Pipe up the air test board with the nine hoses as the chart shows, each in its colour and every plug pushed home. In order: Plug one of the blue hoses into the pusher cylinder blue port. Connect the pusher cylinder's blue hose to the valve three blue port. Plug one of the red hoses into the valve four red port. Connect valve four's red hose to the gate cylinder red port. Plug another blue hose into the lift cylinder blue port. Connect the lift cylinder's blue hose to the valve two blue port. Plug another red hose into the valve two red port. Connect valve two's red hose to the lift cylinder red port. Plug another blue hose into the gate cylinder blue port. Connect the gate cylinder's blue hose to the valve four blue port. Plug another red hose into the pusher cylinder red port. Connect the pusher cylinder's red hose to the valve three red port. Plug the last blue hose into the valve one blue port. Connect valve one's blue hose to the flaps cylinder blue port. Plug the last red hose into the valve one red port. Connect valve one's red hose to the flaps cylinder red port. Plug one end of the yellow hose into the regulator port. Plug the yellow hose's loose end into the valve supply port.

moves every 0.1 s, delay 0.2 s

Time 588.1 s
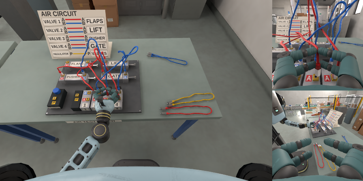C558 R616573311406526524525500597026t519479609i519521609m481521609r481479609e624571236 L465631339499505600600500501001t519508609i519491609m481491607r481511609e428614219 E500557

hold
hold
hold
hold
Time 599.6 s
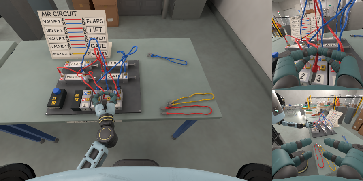C558 R616573311406526524525500597026t519479609i519521609m481521609r481479609e623571236 L462631332477514596596517521000t519507609i519491610m481472631r481529631e440612212 E500557

L498498494489486507500e521501511
L499499496492490505500e512502510
hold
hold
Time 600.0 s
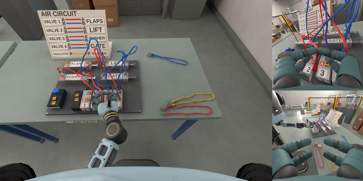C558 R616573311406526524525500597026t519479609i519521609m481521609r481479609e623571236 L461631330459524588590529534000t519507609i519491610m481472631r481529631e450612213 E500557

hold
hold
hold
Le485506508
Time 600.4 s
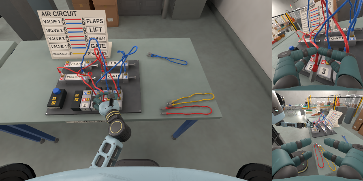C558 R616573311406526524525500597026t519479609i519521609m481521609r481479609e623571236 L461631330455526585587532537000t519507609i519491610m481472631r481529631e452612214 E500557

Le469510517
L498499500e458512525
Le457509530
L498500500497499500500e469506528
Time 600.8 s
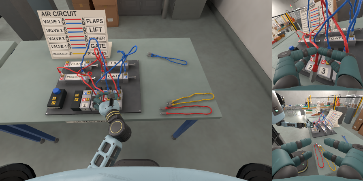C558 R616573311406526524525500597026t519479609i519521609m481521609r481479609e623571236 L461630330455526585587532537000t519507609i519491610m481472631r481529631e447614217 E500557

L499500498491496499500e491504519
L499500497485493498500
L500499497482492498500
L500498497481492498500
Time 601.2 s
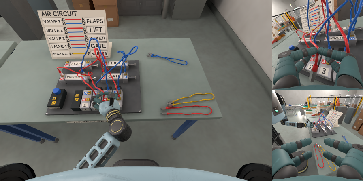C558 R616573311406526524525500597026t519479609i519521609m481521609r481479609e624571236 L461631330453529584587533537000t519507609i519491610m481472631r481529631e437616225 E500557

L500498497480492498500
L500498497480492498500
L500498497480492498500e528498520
L500498498484493498500
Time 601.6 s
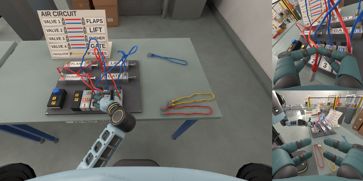C558 R616573311406526524525500597026t519479609i519521609m481521609r481479609e623571236 L461631329447547571584540537000t519507609i519491610m481472631r481529631e446617228 E500557

L500499498490496499500
L499499499495498499500
Le500501504
hold
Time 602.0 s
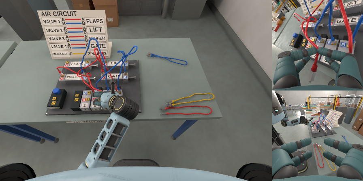C558 R616573311406526525525500597026t519479609i519521609m481521609r481479609e623571236 L461631328443560555582546535000t519507609i519491610m481472631r481529631e454616234 E500557

L499500499
hold
hold
Le489502508
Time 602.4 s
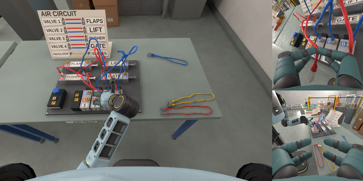C558 R616573311406526524525500597026t519479609i519521609m481521609r481479609e623571236 L461631328443561554582546534000t519507609i519491610m481472631r481529631e454616235 E500557

Le477504517
L499499499e468504524
L497497499503501500500e466503521
L494488498508505499500e465501508
